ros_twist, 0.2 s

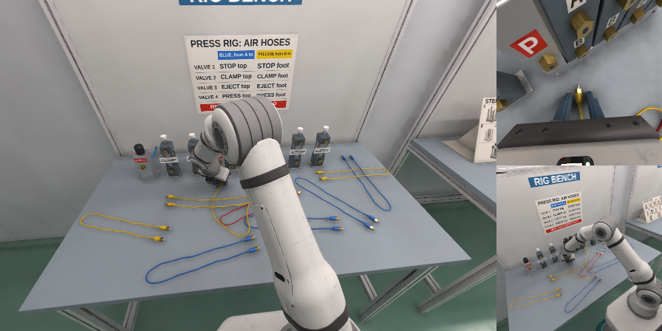R 644 190 816, 37 -20 -91, -48 -88 0, 29. Base. Head -6 40. Camera 8 141 1431, 76 -8 -64, -10 -99 0

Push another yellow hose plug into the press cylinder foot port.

twist: {linear: {x: -0.002, y: 0.001, z: 0.000}, angular: {x: 0.00, y: 0.00, z: 0.00}}
gripper: {position: 0.000}
cmd_vel: {linear: {x: 0.000, y: 0.000}, angular: {z: 0.00}}
head: {pan: 0.00, tilt: 0.00}
